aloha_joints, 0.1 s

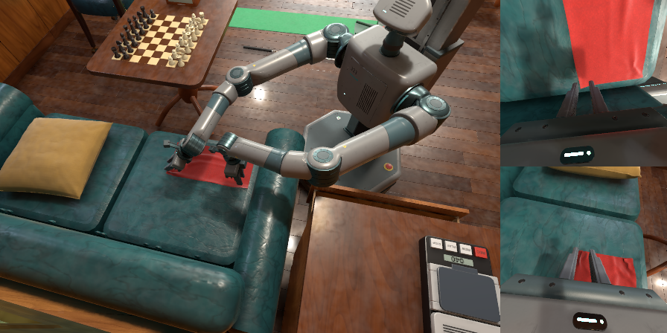R joints 81 16 -87 49 -136 76 82, 910 -283 522, 47 -43 -77, -67 -74 0, 27. L joints 93 0 -105 64 101 -83 17, 672 -47 519, -6 7 -100, -71 -71 -1, 27. Torso joints 317. Camera 885 471 1604, -22 -44 -87, -85 52 -5
[1.626, 0.007, -1.840, 1.110, 1.757, -1.444, 0.290, 0.21, 1.406, 0.279, -1.518, 0.848, -2.381, 1.324, 1.429, 0.21, 0.317]

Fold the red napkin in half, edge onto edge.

[1.669, 0.042, -1.817, 1.268, 1.699, -1.293, 0.421, 0.22, 1.427, 0.434, -1.497, 1.131, -2.331, 1.391, 1.412, 0.23, 0.318]
